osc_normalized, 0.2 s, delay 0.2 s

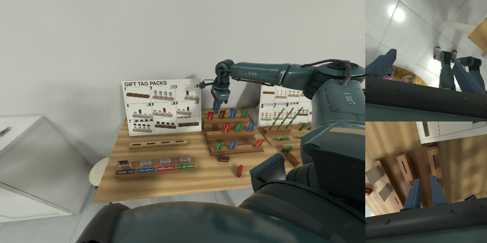R 474 -432 156, 0 0 -100, 92 -38 0, 19. L 352 378 214, 0 0 -100, 0 -100 0, 110. Base. Head -28 42. Camera 103 -39 537, 65 -35 -67, -47 -88 0

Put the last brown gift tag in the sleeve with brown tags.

[0.008, -0.077, -0.023, 0.000, 0.000, 0.000, 0.65, 0.000, 0.000, 0.000, 0.000, 0.000, 0.000, -1.00, 0.000, 0.000, 0.000, 0.000, 0.000]
